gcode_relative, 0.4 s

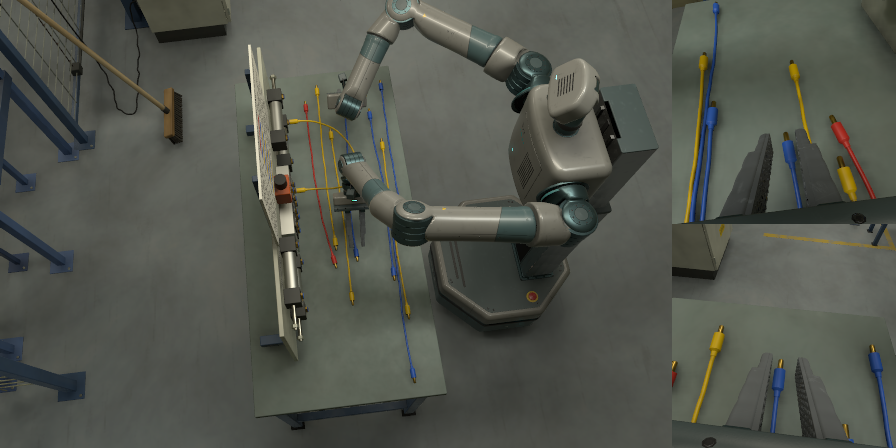R 605 -457 919, -2 -70 -71, -100 5 -2, 26. L 636 111 919, 4 71 -71, 100 -5 1, 26. Base. Camera 712 777 2715, -1 -38 -93, -99 12 -4

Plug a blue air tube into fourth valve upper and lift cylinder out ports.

T1 G91 G1 X1.1 Y-6.6 Z-28.0 A-0.4 B1.2 C0.4 S26.4
T2 G91 G1 X2.7 Y10.2 Z-27.2 A0.0 B0.8 C3.3 S26.4
